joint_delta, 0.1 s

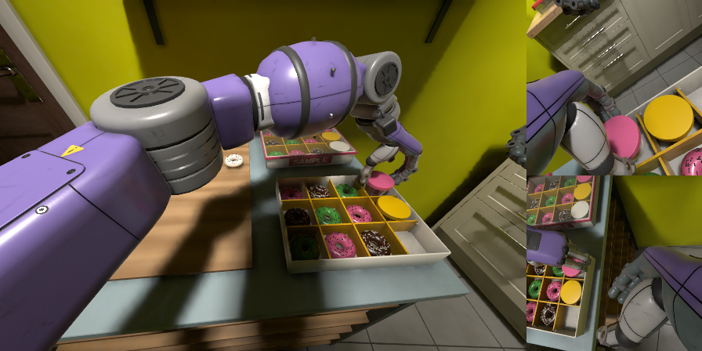R joints 133 84 -65 75 -63 111 -148, 411 -440 181, -41 68 -61, 81 -3 -59, 39, tips 15 20 124, 21 74 125, 4 74 125, -12 75 122. L joints 135 -16 -88 54 109 -59 -24, 497 -289 64, 0 -1 -100, 1 100 -1, 55, tips 15 -10 125, 24 -80 125, 6 -80 125, -10 -41 60. Torso joints 233. Base. Camera 221 -6 323, 76 -5 -65, -7 -100 0

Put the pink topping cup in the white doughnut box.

Rt500500500i500500500m500500500 L497501498502498502500485t500496500i499502500m500503499r500500502 B500500500
